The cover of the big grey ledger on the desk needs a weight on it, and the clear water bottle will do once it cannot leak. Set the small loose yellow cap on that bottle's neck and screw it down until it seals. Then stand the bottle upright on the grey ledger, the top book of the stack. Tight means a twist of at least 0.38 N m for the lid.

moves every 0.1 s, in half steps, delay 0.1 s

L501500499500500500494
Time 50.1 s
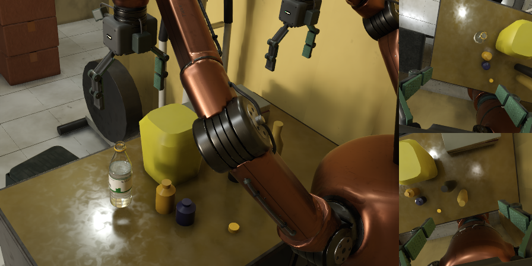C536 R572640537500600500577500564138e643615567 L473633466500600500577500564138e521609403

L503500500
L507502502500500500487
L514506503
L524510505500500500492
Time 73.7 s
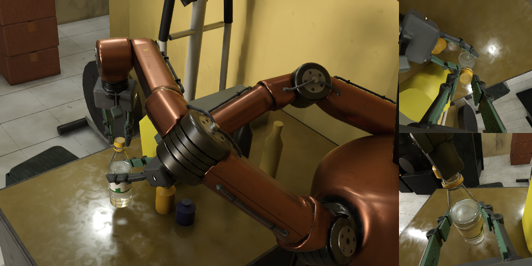C536 R463714499421547540546500589062e581644514 L462685499502598518400500509031e507622411

L501498504
hold
L501500504
L501502501
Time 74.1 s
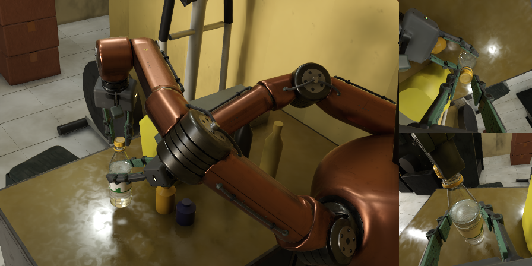C536 R463714499421547540546500589062e581644513 L462685499502598518400500509031e507622411

hold
L501502501
L500502500
hold
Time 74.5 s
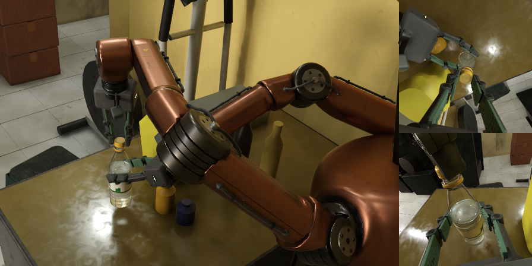C536 R463714499421547540546500589062e581644513 L462685499502598518400500509031e507622411

L501502499
hold
hold
L501500499
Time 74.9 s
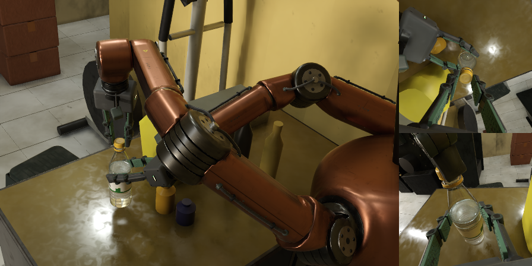C536 R463714499421547540546500589062e581644513 L462686499502598518400500509031e507622411

L500502500
hold
L500504500
hold
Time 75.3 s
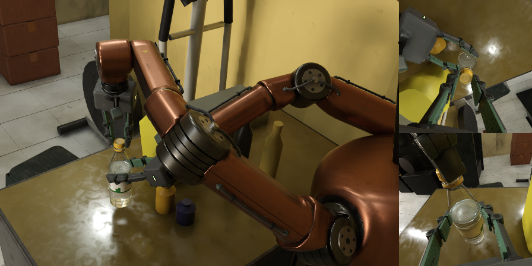C536 R463714499421547540545500589062e581644513 L461686499502598518400500509031e507622411

L501502499
L501502499
L501504499
hold
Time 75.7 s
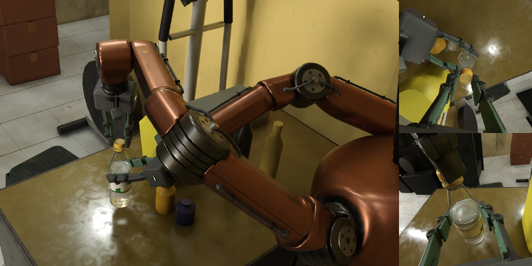C536 R463714499421547540546500589062e581644513 L462686499502598518400500509031e507622411

L500506500
hold
L500500500
hold
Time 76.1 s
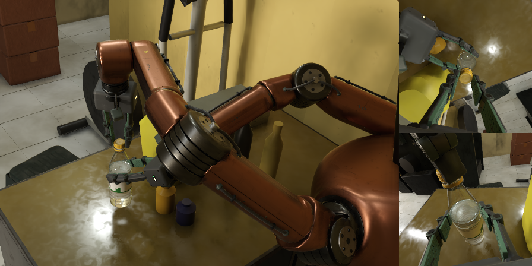C536 R463714499421547540546500589062e581644514 L462686499502598518400500509031e507622411

hold
hold
hold
hold
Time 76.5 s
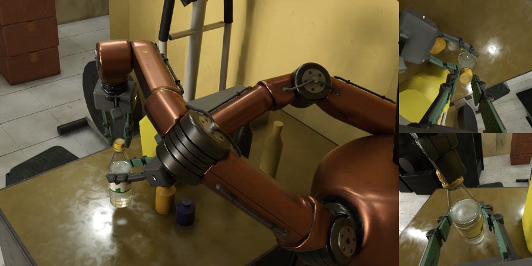C536 R463714499421547540545500589062e581644514 L461686499502598518400500509030e507622411

hold
L503500500500508500500
L501502501500516500500
L501502501500528500500
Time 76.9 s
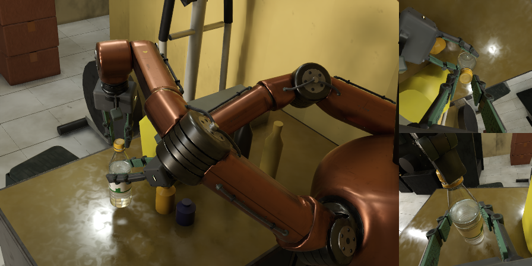C536 R463714499421547540546500589062e581644513 L462686499502598518401500512030e507622411

L500502500500538500500
L500504500500546500500
L500504500500552500500
L500502500500554500500
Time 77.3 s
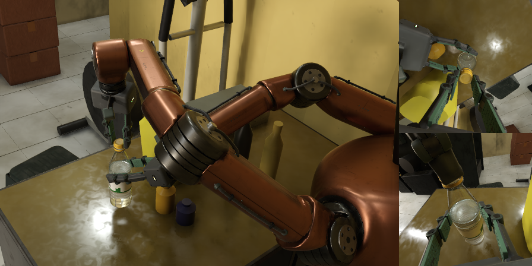C536 R463714499421547540546500589062e581644514 L461686499506598517405500532030e506624413

L500502500499556499500
L500504500499558499500
L500504500500558500500
L501502501500558500500
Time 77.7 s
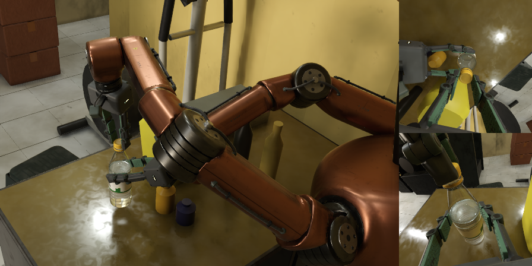C536 R462714499421547540546500589062e581644514 L461686499511598515419500558030e505625416

L500502500500558500500
L500502500499558499500
L500504500499558501500
L501504501499558501500
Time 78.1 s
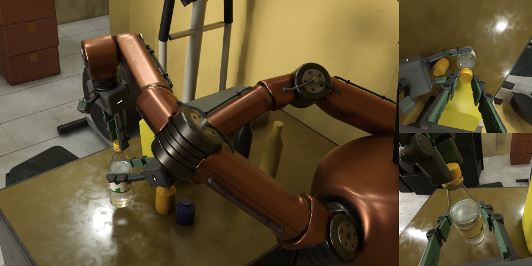C536 R462714499421547540546500589062e581644514 L461686499515598511439500579030e504626420

L501502501499558501500
L500502500497558500500
L500502500499558499500
L500504500499558501500
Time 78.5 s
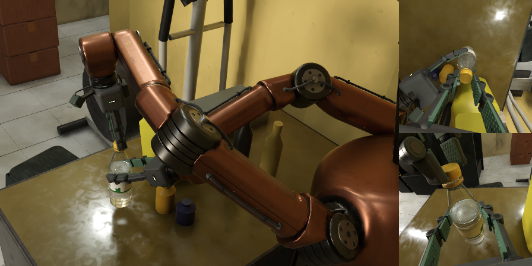C536 R462714499421547540546500589062e581644514 L461687500517598507465500594030e504627424

L501504499499556501500
L500502500499550501500
L500502500497542500500
L500502500497528500500
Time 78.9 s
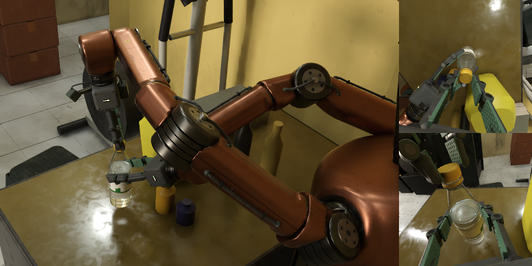C536 R463714499421547540546500589062e581644513 L461687500518598502491499600030e503628428

hold
L501502499499508501500
hold
hold
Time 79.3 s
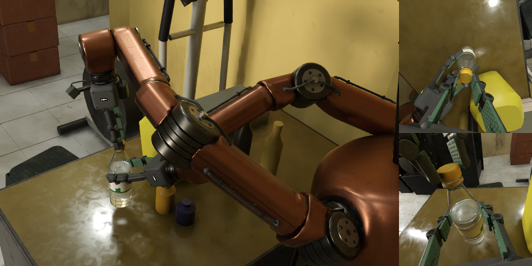C536 R463714499421547540546500589062e581644513 L461687500518598501499499600030e503629428

hold
L500502500497500500515
L500502500497500500511
hold
hold
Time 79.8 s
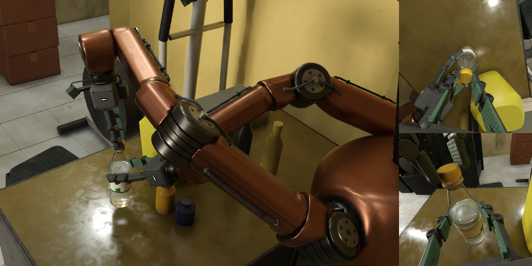C536 R463714499421547540546500589062e581644514 L461687500518598501499500600030e503629429

hold
hold
hold
hold
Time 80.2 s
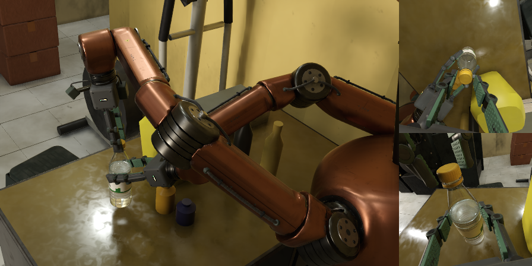C536 R463714499421547540546500589062e581644513 L461687500518598500499500600042e503629429

hold
L503500500500498500500
L503500500500496500500e495506494
L503500500500492500500e493508490
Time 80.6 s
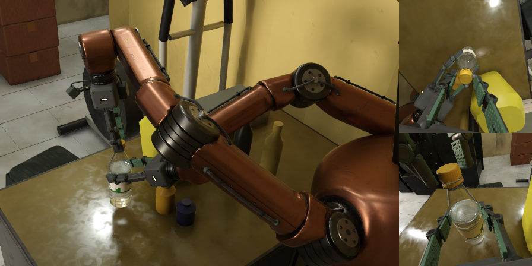C536 R463714499421547540546500589062e581644513 L461687500518598500498501600042e503629429

L501498499499490501500e492512488
L501498499500484503500
L501498499498480504500
L501498499497474503500
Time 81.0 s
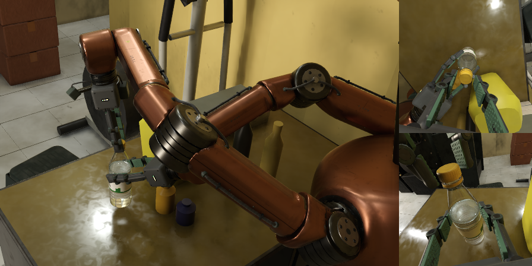C536 R463714499421547540546500589062e581644514 L461687500517598501491501600042e502630427

L501498499497470503500
L501498501497466503500
L501498501497464506500
L503498500497460506500
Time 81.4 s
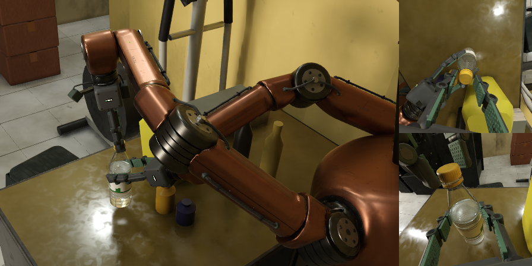C536 R463714499421547540546500589062e581644514 L461687500515599502475502597042e503629426

L503500500496456504500
L503500500496454504500
L503500500494452505500
L503500500496450507500e501496483
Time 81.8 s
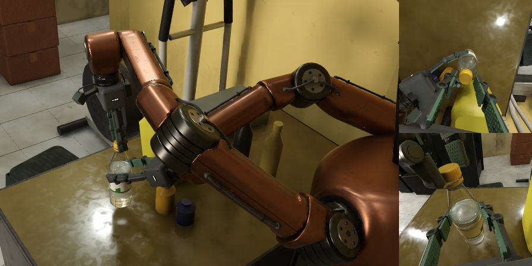C536 R463714499421547540546500589062e581644514 L461687500512599502450504587042e504628424

L501498501496448507500e496502484
L501498499496448507500
L503500500494448505500
L501498501494448505500
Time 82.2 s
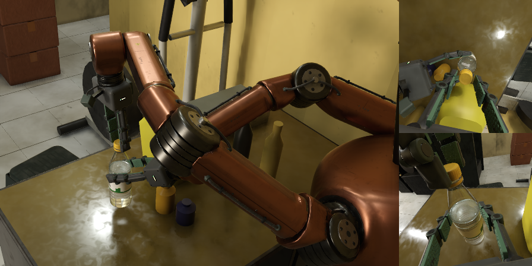C536 R462714499421547540546500589062e581644513 L461687500508600503431504572042e503627422

L503498503496450507500
L501498501497450506500
L503500500497452506500
L503500500496454504500
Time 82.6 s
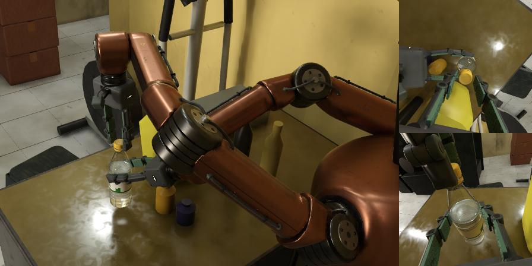C536 R463714499421547540546500589062e581644513 L462687500505600502415503552042e505626422

L501500499496458504500
L503498500496462504500
L501498499496464504500
L501498499496468504500e501500501
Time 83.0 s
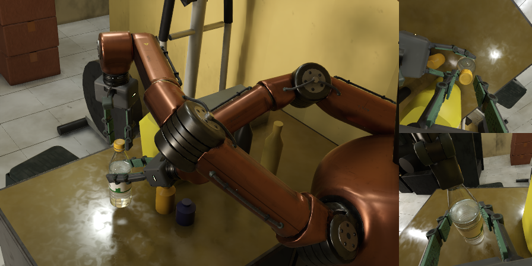C536 R463714499421547540546500589062e581644513 L462687500502600501405502533042e506624422

L503500500497472503500
L503500500498476504500
L500500500498480504500
L500498500500486503500
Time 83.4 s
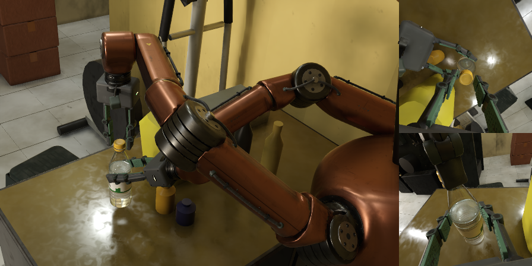C536 R463714499421547540546500589062e581644514 L462688500501600500402501519042e506624422

L500498500499490501500
hold
hold
L503498500
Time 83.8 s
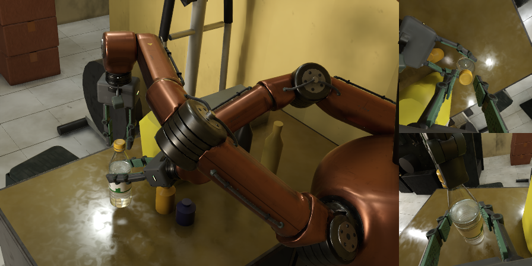C536 R463714499421547540546500589062e581644514 L462687500500600499401500515042e506624423

hold
hold
L501496501501500501496
L501494501503500500483
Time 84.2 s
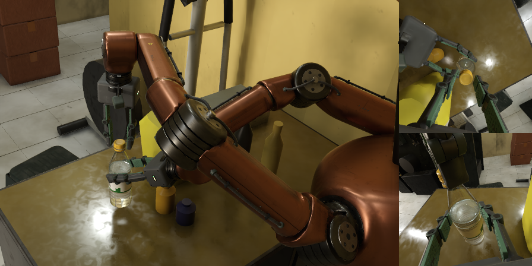C536 R463714499421547540546500589062e581644514 L462687500500600499401500515039e506624423

L500492500
hold
hold
hold
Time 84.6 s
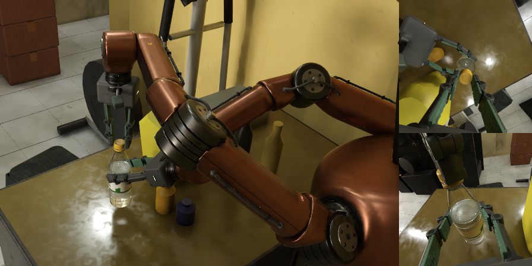C536 R462714499421547540546500589062e581644513 L462687500500600500401500515031e506624422

hold
hold
hold
hold
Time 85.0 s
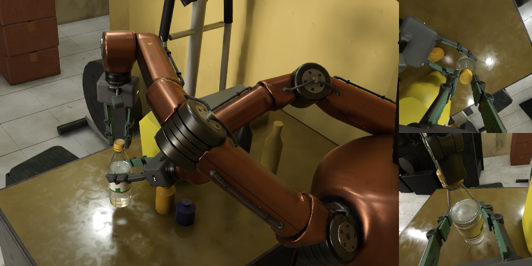C536 R462714499421547540546500589062e581644513 L462687500500600500401500515030e506624422

hold
L503494500
hold
hold
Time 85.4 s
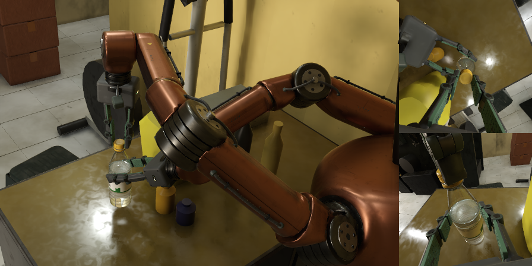C536 R462714499421547540546500589062e581644513 L462687500500600500401500515030e506624422

L503494500500506500500
L503496500500514500500
L503498500500528500500
L503500500500542500500
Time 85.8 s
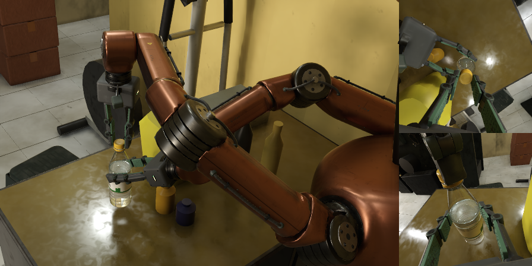C536 R462714499421547540546500589062e581644513 L462687500500600500402500520030e506624422

L501500499500554500500
L501502499501566501500
L500504500501574501500
L500504500500578500500
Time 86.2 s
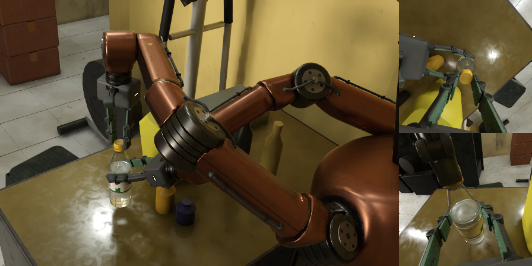C536 R462714499421547540546500589062e581644513 L462687500500600500413500549030e505625422

L500506500500580500500
L500506500500580500500
L500504500501580501500
L500504500501580501500
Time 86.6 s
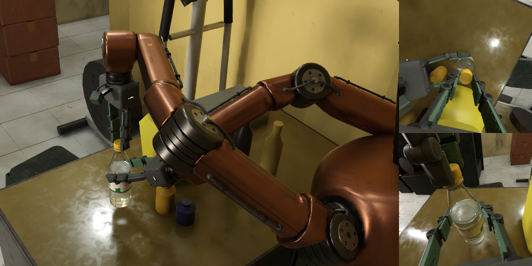C536 R462714499421547540546500589062e581644514 L462687500500600499440501580030e504626422

L500502500501580501500
L500502500501580501500
L500502500503580500500
L500504500501580499500
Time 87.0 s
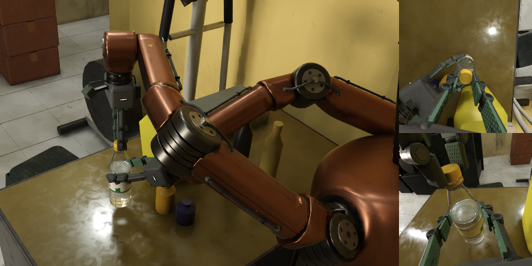C536 R462714499421547540546500589062e581644514 L462687500500600499477501597030e503627421

L500502500501582499500
L501502501500582500500
L501504501501582501500
L501502501503580500500
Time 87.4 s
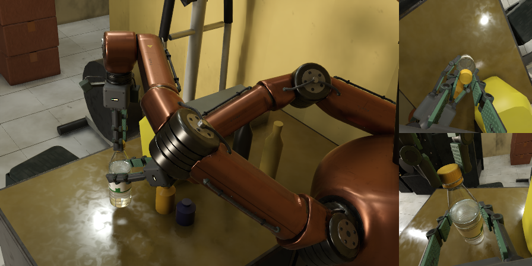C536 R462714499421547540546500589062e581644514 L462687500500600499519501598030e503628421

L500502500501580499500
L499502501501580499500
L500504503501580499500
L501504501501580499500
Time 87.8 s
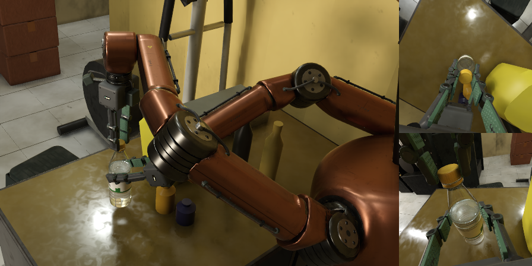C536 R462714499421547540546500589062e581644514 L462687500500600499557501582030e502629421

L501502501501580499500
L501502501501582499500
L501502501501582499500
L501504501501582499500
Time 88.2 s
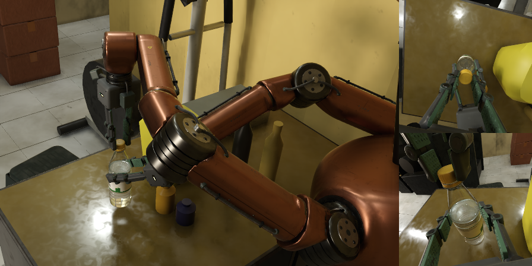C536 R462714499421547540546501589062e581644514 L462687500499600499586501552030e502630420

L501504501501580499500
L501502501501580499500
L503502503501580499500
L503502503500580500500
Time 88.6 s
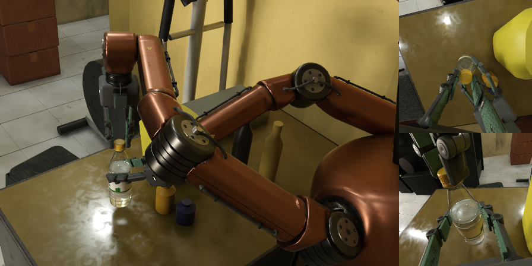C536 R462714499421547540546501589062e581644514 L461688500499600500599501513030e501631420

L504504502500582500500
L504504502499582499500
R500498500500498500500 L501498499500480500500
hold
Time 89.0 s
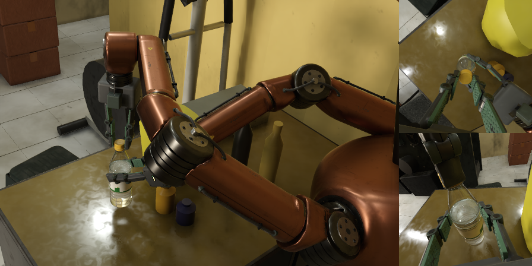C536 R463714499422547542547500588061e581645513 L462688500500600500598500478031e501632420

L500498500
hold
hold
R501500501500506500492 L500498500500494500500
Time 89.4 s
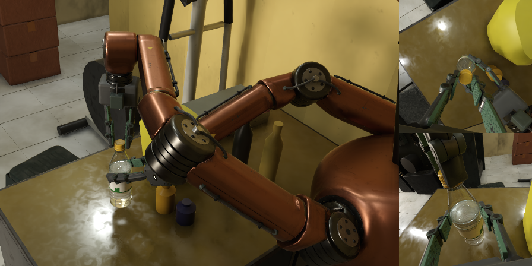C536 R462714499421547539544501590061e581644514 L462688500499600500600501499030e501631420

L500498500500498500500
L500498500500502500500
hold
L500498500500504500500
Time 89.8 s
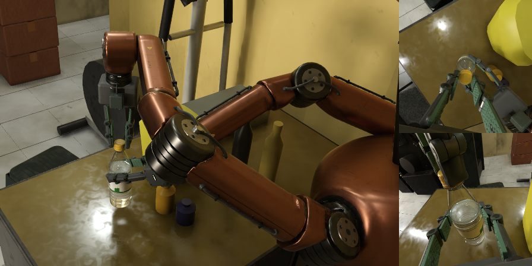C536 R462714499421547540545501589061e581644514 L462688500500600500600500499030e501631420

L500498500501504501500
L500498500501506501500
L501498499501506501500
L501498499500506500500
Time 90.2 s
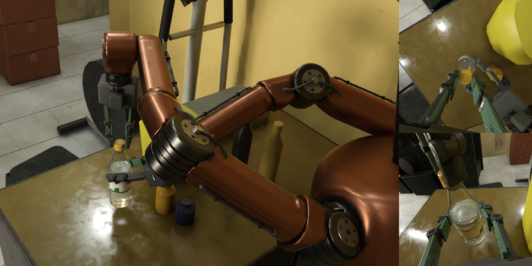C536 R462714499422547541547501588061e581645513 L462688500499600500600501496030e501631420

L501498499500506500500
L501498499500506500500
hold
hold
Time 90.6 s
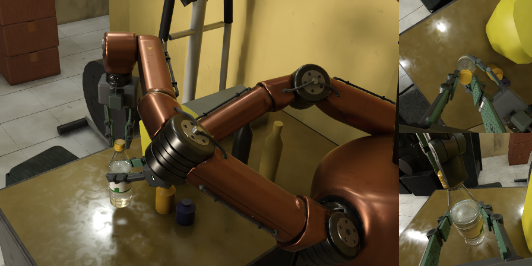C536 R462714499422547542547501588061e581645513 L462688500499600500600501495030e501631420

hold
L500498500500506500500
hold
L500498500500508500500
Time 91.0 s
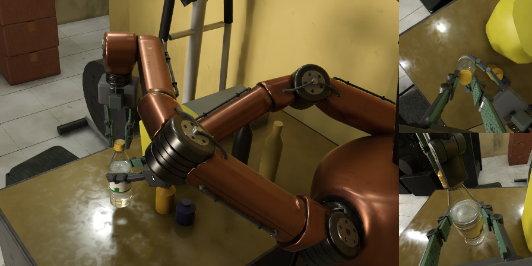C536 R462714499422547542548500588061e581645513 L462688500500600500600500494030e501631420

hold
hold
L501498499499506501500
hold
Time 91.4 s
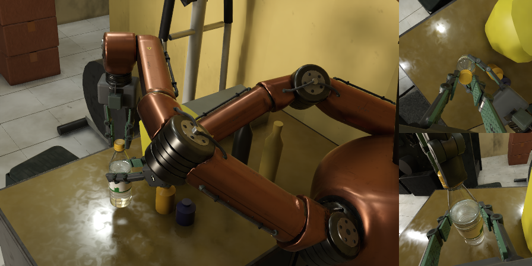C536 R462714499422547542548501588061e581645513 L462688500500600500600500493030e501631420

hold
hold
L500498500499504501518
hold
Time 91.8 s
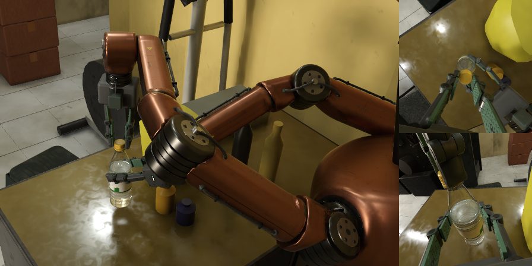C536 R462714499422547542548501588061e581645513 L462688500499600500600501492032e501631420

hold
hold
L501500499500500500500
hold
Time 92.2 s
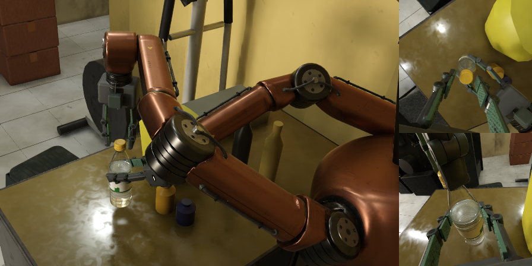C536 R462714500422547541547501589061e581645513 L461687500499600500600501490048e501631420

L503496500
L501492501
L500486500
L500476500
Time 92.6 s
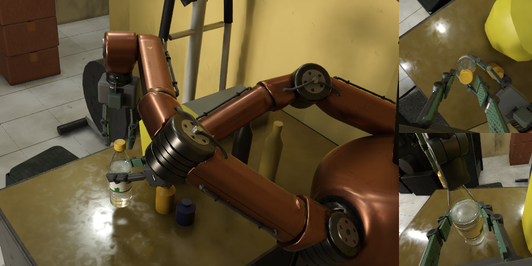C536 R462714499422547541547501589061e581645513 L462687500499600500600501491048e501631420

L500466497e503496503
L499456496e504496502
L497446491500500500503
L492436486
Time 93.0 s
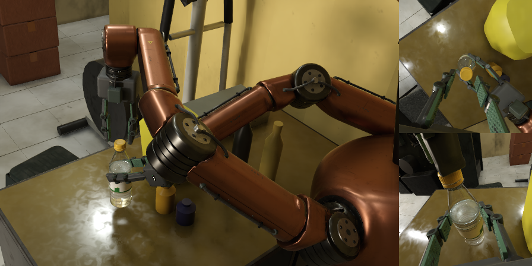C536 R462714499422547541547501589061e581645513 L461681499499600500600501491049e502630420

L487430474500500500504
L480430461
L472434447
L465444434
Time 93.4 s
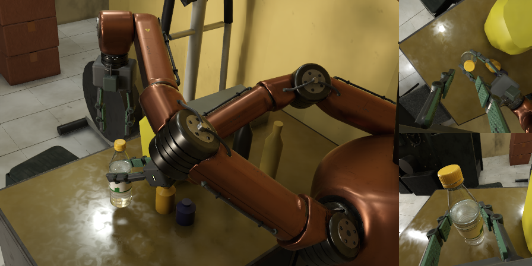C536 R462714499422547541547501589061e581645513 L458670493499600500600501491053e503628420

L460454422500500500505
L458462414
L455472411500500500503
L455478408
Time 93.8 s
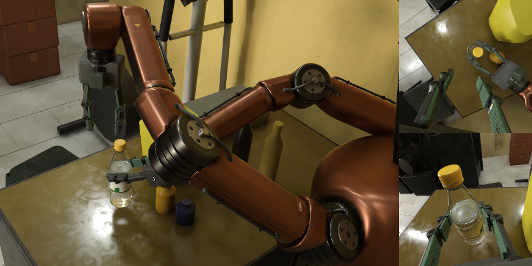C536 R462714499422547541547501589061e581645513 L452664481499600501600501491059e503628414

L456484409
L458488411
L460492414497500500504
L462494418
